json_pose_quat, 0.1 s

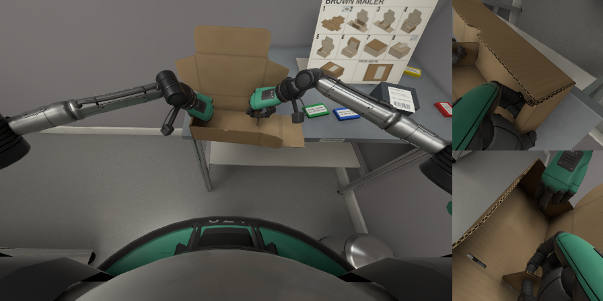R 508 -113 37, 22 -2 -97, 13 99 1, 0, tips 17 35 107, 20 49 107, 7 45 59, -10 43 56, -22 42 51. L 516 108 35, 56 32 -76, 5 90 42, 8, tips 12 -38 122, 24 -62 125, 6 -60 125, -10 -42 58, -22 -41 53. Base. Head 0 57. Camera 86 1 515, 50 0 -87, 0 -100 0
{"right": {"position": [0.508, -0.113, 0.037], "rotation": [0.113, 0.065, 0.991, -0.004], "gripper": 0.000, "thumb": [0.017, 0.035, 0.107], "index": [0.020, 0.049, 0.107], "middle": [0.007, 0.045, 0.059], "ring": [-0.010, 0.043, 0.056], "little": [-0.022, 0.042, 0.051]}, "left": {"position": [0.516, 0.108, 0.035], "rotation": [0.283, 0.089, 0.934, 0.199], "gripper": 0.008, "thumb": [0.012, -0.038, 0.122], "index": [0.024, -0.062, 0.125], "middle": [0.006, -0.060, 0.125], "ring": [-0.010, -0.042, 0.058], "little": [-0.022, -0.041, 0.053]}, "base": [0.000, 0.000, 0.000], "head": [0.001, 0.999]}

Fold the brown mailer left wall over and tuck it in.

{"right": {"position": [0.506, -0.115, 0.019], "rotation": [0.100, 0.064, 0.993, -0.003], "thumb": [0.020, 0.055, 0.094], "index": [0.024, 0.034, 0.094], "middle": [0.006, 0.045, 0.062]}, "left": {"position": [0.518, 0.109, 0.021], "rotation": [0.280, 0.089, 0.933, 0.208], "gripper": 0.000, "thumb": [0.014, -0.060, 0.112], "index": [0.022, -0.050, 0.121], "middle": [0.005, -0.046, 0.119], "ring": [-0.010, -0.043, 0.057], "little": [-0.022, -0.041, 0.052]}}
